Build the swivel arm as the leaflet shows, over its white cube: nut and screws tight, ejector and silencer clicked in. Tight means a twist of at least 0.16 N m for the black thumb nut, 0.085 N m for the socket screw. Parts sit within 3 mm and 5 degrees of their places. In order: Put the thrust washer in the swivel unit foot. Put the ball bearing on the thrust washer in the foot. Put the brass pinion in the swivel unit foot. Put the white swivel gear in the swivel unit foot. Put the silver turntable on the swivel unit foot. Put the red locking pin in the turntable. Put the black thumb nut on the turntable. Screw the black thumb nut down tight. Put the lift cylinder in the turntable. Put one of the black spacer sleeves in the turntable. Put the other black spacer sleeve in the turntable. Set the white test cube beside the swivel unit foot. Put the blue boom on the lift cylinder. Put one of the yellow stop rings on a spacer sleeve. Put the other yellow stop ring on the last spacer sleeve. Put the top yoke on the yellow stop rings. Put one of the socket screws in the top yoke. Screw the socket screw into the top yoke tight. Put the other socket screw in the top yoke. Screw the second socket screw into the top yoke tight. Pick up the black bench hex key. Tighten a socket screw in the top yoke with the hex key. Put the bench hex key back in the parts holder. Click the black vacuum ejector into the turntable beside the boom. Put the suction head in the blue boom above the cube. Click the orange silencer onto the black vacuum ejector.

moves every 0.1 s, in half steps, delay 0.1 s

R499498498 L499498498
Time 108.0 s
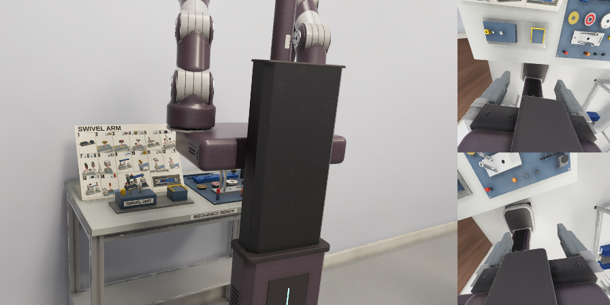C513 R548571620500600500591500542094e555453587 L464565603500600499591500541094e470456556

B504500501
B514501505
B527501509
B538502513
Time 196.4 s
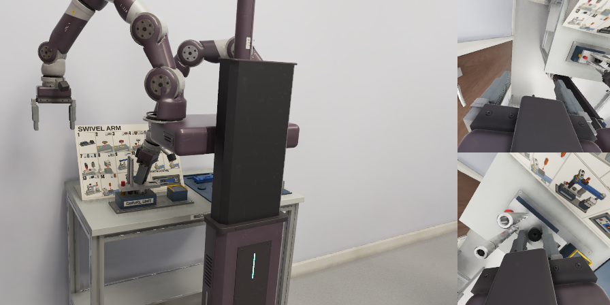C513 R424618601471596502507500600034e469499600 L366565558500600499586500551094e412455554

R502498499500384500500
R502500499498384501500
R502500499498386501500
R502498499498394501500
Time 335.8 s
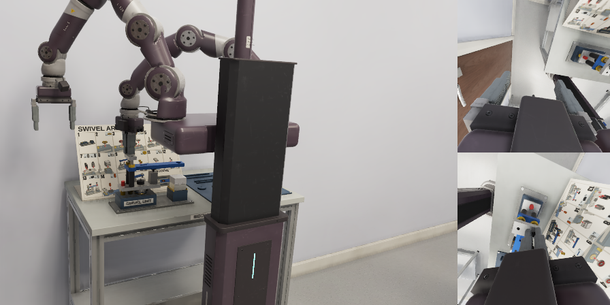C513 R414591599500600500418500557009e465486600 L365565558500600499586500551094e411454554

R502500499499618498500
R504500499502620499500
R504498499502618499500
R504498499500616500500
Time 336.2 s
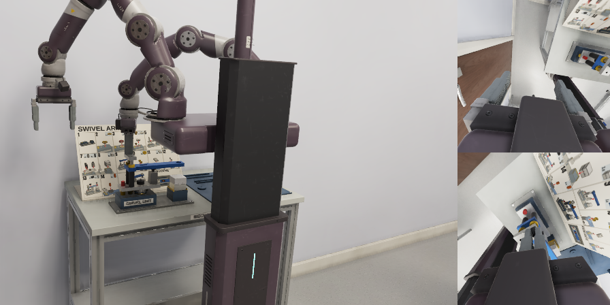C513 R413591599501600500494500600009e465487600 L365565558500600499586500551094e411454554

R504498501500618500500
R504498501500620500500
R504500499500618500500
R504500499502618499500
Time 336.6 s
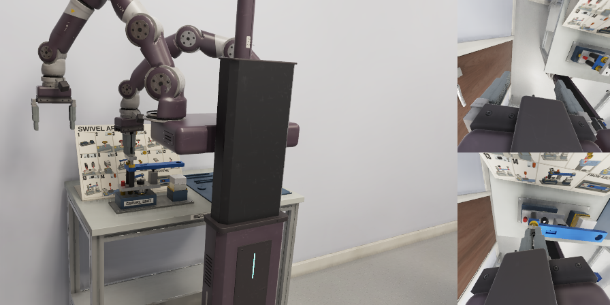C513 R414591599500600499581500558009e465487600 L365565558500600499586500551094e411454554

R504498499502616499500
R504498499500618500500
R504498499500618500500
R504498499500618500500
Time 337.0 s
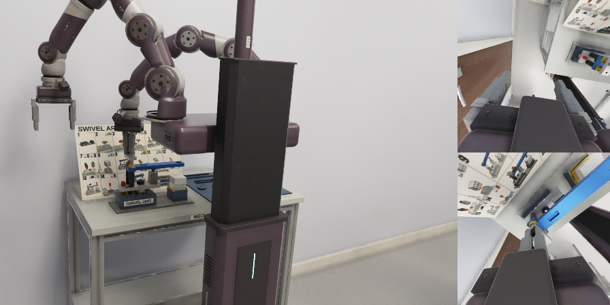C513 R414591599501600500599499485009e465487600 L365565558500600499586500551094e411454554

R504498499502616499500
R502498499502614499500
R502498499500594500500
R502498499500568500500
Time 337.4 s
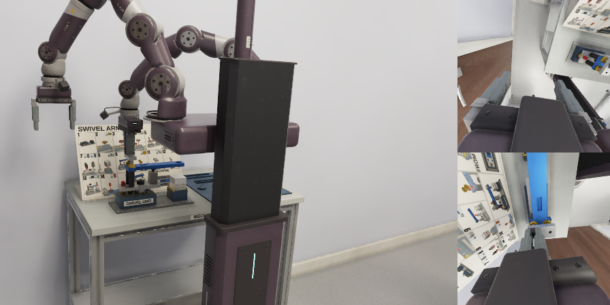C513 R414591599501600500551499414009e465487600 L365565558500600499586500551094e411454554

R502498499500536500500
hold
hold
R502498499501476502514
